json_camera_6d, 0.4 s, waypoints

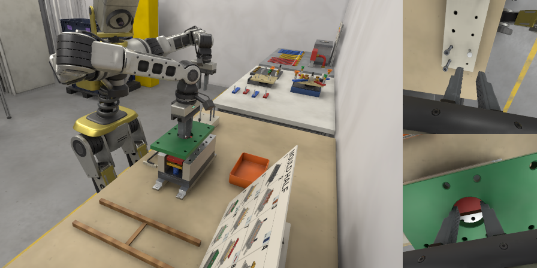R -53 5 848, -7 88 47, -41 41 -82, 35. L 4 -223 1227, -7 88 47, -89 -26 37, 23. Base. Camera 1436, 6 -88 -47
{"right": {"position": [-0.053, 0.005, 0.848], "rotation": [0.909, 0.248, -0.335, -0.412, 0.407, -0.815], "gripper": 0.035}, "left": {"position": [0.004, -0.223, 1.227], "rotation": [-0.446, 0.396, -0.802, -0.893, -0.262, 0.367], "gripper": 0.023}, "base": [0.000, 0.000, 0.000]}

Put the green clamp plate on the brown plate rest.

{"right": {"position": [-0.083, 0.048, 0.767], "rotation": [0.909, 0.248, -0.336, -0.413, 0.406, -0.815], "gripper": 0.044}, "left": {"position": [0.003, -0.223, 1.228], "rotation": [-0.446, 0.397, -0.802, -0.893, -0.262, 0.367], "gripper": 0.023}, "base": [0.000, 0.000, 0.000]}
